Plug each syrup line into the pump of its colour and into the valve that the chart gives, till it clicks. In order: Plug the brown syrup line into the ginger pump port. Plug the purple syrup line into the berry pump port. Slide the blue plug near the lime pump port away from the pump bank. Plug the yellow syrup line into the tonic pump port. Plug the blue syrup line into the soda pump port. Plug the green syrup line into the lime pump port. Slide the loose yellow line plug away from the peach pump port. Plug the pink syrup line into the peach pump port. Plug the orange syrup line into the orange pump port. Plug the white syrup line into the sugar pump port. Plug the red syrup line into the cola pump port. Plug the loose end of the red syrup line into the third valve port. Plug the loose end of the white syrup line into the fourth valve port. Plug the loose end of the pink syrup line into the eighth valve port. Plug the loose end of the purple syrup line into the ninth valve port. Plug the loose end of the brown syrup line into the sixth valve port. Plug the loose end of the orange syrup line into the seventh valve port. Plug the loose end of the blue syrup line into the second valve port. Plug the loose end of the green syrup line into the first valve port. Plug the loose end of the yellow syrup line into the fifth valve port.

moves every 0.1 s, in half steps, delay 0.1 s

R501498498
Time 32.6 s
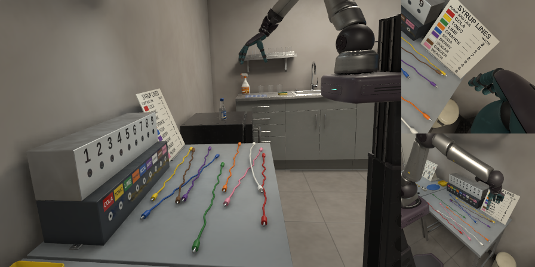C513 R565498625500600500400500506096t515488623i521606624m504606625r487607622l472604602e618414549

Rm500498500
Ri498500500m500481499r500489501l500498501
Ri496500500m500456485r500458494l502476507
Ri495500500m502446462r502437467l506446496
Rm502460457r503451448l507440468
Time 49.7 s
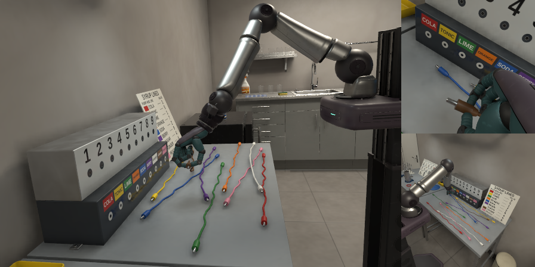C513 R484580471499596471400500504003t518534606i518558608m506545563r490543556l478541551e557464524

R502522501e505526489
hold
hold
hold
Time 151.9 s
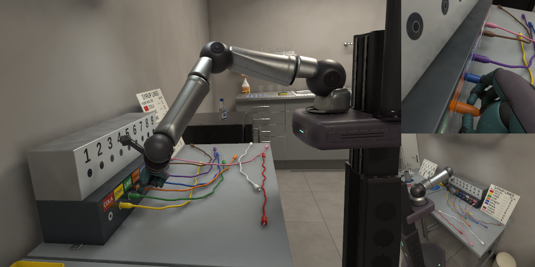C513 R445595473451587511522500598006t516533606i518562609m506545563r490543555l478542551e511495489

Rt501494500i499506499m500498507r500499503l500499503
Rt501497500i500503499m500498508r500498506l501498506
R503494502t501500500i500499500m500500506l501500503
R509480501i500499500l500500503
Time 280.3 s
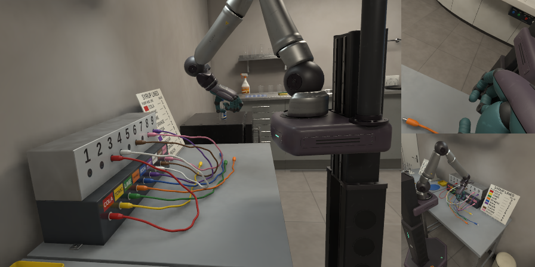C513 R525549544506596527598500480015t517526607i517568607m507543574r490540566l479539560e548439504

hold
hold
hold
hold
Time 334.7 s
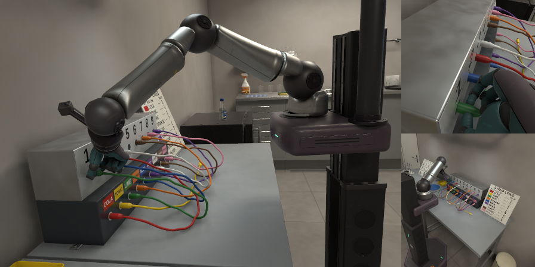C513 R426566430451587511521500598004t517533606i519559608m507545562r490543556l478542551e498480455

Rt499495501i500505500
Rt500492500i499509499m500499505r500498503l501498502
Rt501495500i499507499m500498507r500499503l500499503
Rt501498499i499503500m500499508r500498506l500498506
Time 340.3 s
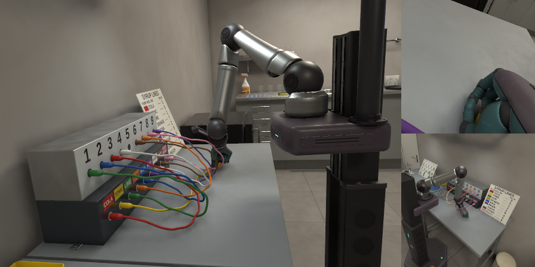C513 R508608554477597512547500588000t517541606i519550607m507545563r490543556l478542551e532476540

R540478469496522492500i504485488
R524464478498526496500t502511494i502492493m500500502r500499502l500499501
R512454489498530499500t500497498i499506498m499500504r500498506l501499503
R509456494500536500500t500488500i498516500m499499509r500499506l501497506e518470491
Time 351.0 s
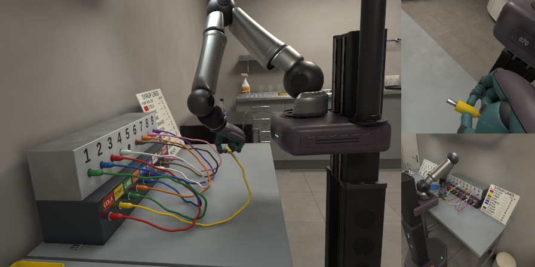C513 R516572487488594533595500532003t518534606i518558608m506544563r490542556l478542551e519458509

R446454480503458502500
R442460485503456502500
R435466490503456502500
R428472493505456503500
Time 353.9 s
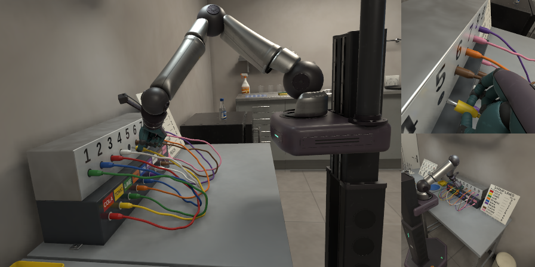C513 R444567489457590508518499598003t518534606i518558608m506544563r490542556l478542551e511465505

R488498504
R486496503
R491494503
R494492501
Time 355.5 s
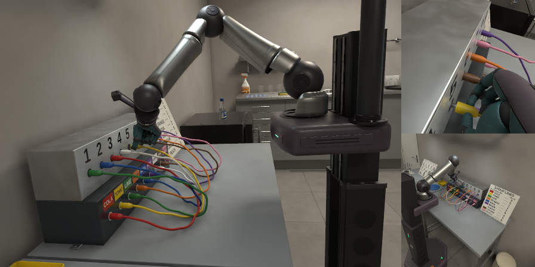C513 R440565490458590510522500598003t517534606i518558609m506544563r490542556l478542551e510466504

R483496503499514504500
R482496505501512506500
R479496505501508506500
R481498507501506506500
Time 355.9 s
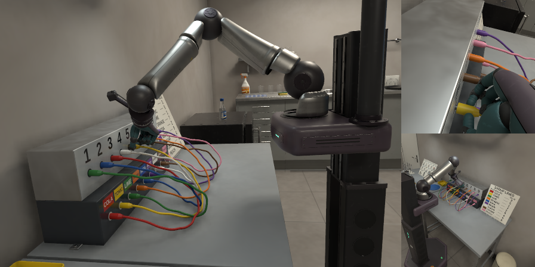C513 R438565490458589514530499595003t515534606i518559609m506544563r490542556l478542551e507469502

R485496504503504507500
R488498504502500508500
R495498504502490508500
R501498503501480506500
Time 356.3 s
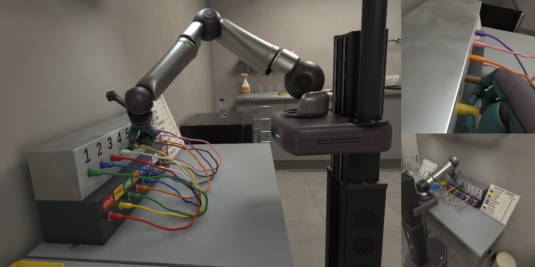C513 R437565490455588516532499595002t513535606i518559609m506544563r490542556l478542551e506469501

R502498504
hold
hold
R499496502500498500500
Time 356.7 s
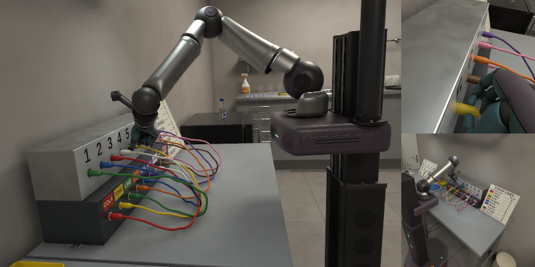C513 R437565491452587513524499597003t515534606i518559609m506544563r490542556l478542551e508467503

hold
hold
R502498501499496502500
R506498502500492500500
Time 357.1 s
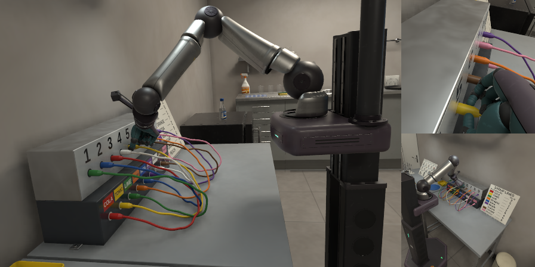C513 R438565491452587512523499597003t515534606i518559609m506544563r490542556l478542551e509467503

R507496500500492500500
Rt502514492i503485491r500501500
R504496501t500505497i501495497
Rt499499500i500501500r500499500
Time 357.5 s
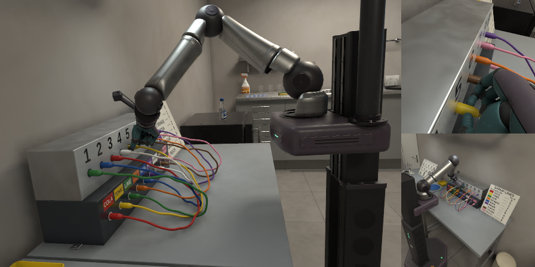C513 R438565491451587511519499598003t516534606i518558609m506544563r490542556l478542551e510466503

Rt499497500i499503500r500499500
Rt499495500i499505500
Rt500491501i499510499m500499505r500500503l501498502
Rt501495501i499507499m500500506r500499504l501498505
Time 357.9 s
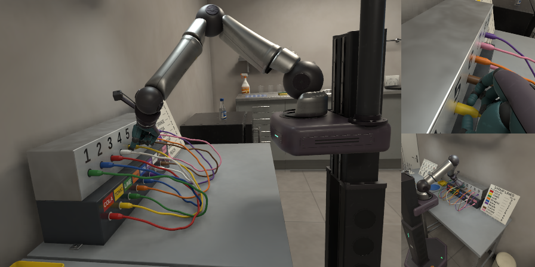C513 R438565490451587511519499598008t515531607i518562609m506544563r490542556l478542551e510466503

Rt502498499i500503499m500500506r500499507l500499504
R504496501t501496499i500505499m500500506l500499503
R513474499t499489502i498511501r500500504l500500502
R527448496t500495500i499505500m500500503e530466506
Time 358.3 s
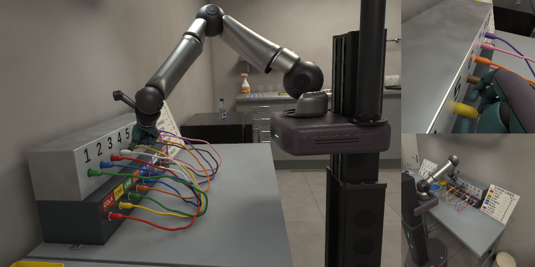C513 R438565490451587511519499598017t517525606i517569608m506544571r490540563l478540556e510466503

R550424490t499491506i499511509r500500502l501500502e552444506
R571412487t500489513i499519517m500500501e569432501
R587412486t499477515i499528512l500500502e581424494
R595416484t501476509e590424488
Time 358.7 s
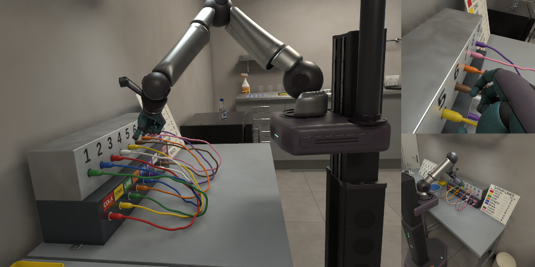C513 R446553489451587510519499598038t516512615i515587620m506544574r490540566l479539558e518457504

R600418483t500483502l500500501e599426482
R600420483i501502500
R600418483t499498499
R598422484
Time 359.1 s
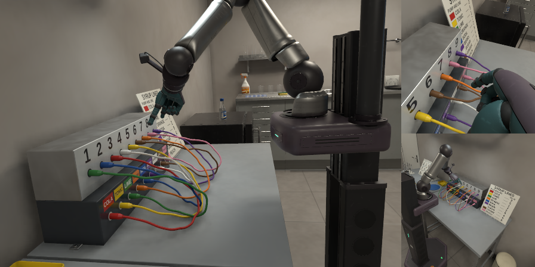C513 R463538486451586510519499598072t516488623i515606623m506544574r490540566l478539559e537443501

R582434485
R565448489
R553458490
R550462490
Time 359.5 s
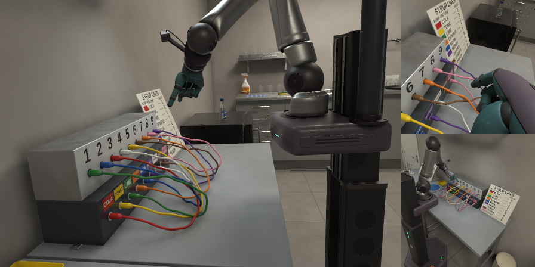C513 R478525483451586511519499598072t515488623i516606624m506544574r490540566l478539559e560432491

R550462490e632494343
R548462489
R533470491
R516484498
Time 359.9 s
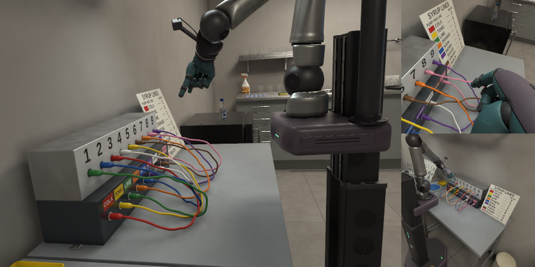C513 R487519481451587511519499598072t515488623i516606624m506544574r490540566l478539559e582430466

R504496505
hold
hold
R502498501
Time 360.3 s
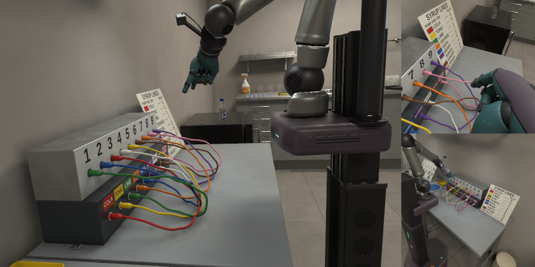C513 R489517481451587510519499598072t515488623i516606624m506544574r490540566l478539559e587431461

hold
hold
hold
hold
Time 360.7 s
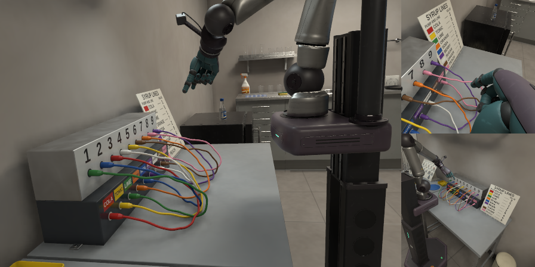C513 R489517481451587511519499598072t515488623i516606624m506544574r490540566l478539559e587431461

hold
hold
hold
hold
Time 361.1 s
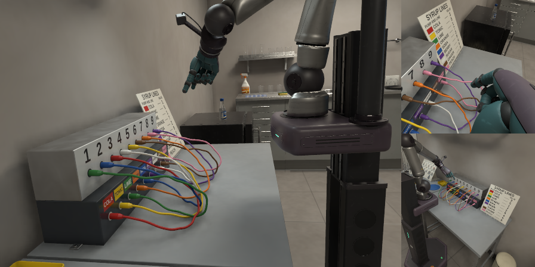C513 R489517481451587511519499598072t515488623i516606624m506544574r490540566l478539559e587431461

hold
hold
hold
hold
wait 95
done
